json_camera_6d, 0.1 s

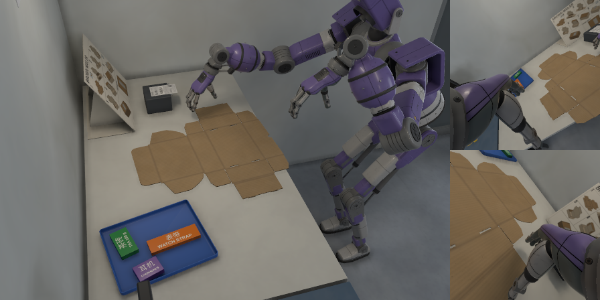R -90 -202 1799, 4 64 76, -80 48 -36, 96, tips 15 -12 123, 21 106 124, 4 106 125, -12 107 122. L 260 -129 1297, 0 77 64, 96 -17 21, 96, tips 15 12 123, 21 -106 124, 4 -106 125, -13 -107 122. Base. Camera 1063, 0 -77 -64
{"right": {"position": [-0.090, -0.202, 1.799], "rotation": [0.600, 0.595, -0.535, -0.799, 0.481, -0.361], "gripper": 0.096, "thumb": [0.015, -0.012, 0.123], "index": [0.021, 0.106, 0.124], "middle": [0.004, 0.106, 0.125], "ring": [-0.012, 0.107, 0.122]}, "left": {"position": [0.260, -0.129, 1.297], "rotation": [-0.272, -0.616, 0.739, 0.962, -0.173, 0.210], "gripper": 0.096, "thumb": [0.015, 0.012, 0.123], "index": [0.021, -0.106, 0.124], "middle": [0.004, -0.106, 0.125], "ring": [-0.013, -0.107, 0.122]}, "base": [0.000, 0.000, 0.000]}

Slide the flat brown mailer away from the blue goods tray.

{"right": {"position": [-0.088, -0.201, 1.798], "rotation": [0.584, 0.587, -0.561, -0.810, 0.473, -0.348], "gripper": 0.096, "thumb": [0.015, -0.012, 0.123], "index": [0.021, 0.106, 0.124], "middle": [0.004, 0.106, 0.125], "ring": [-0.013, 0.107, 0.122]}, "left": {"position": [0.260, -0.129, 1.298], "rotation": [-0.272, -0.617, 0.739, 0.962, -0.173, 0.210], "gripper": 0.096, "thumb": [0.015, 0.012, 0.123], "index": [0.021, -0.106, 0.124], "middle": [0.004, -0.106, 0.125], "ring": [-0.013, -0.107, 0.122]}, "base": [0.000, 0.000, 0.000]}
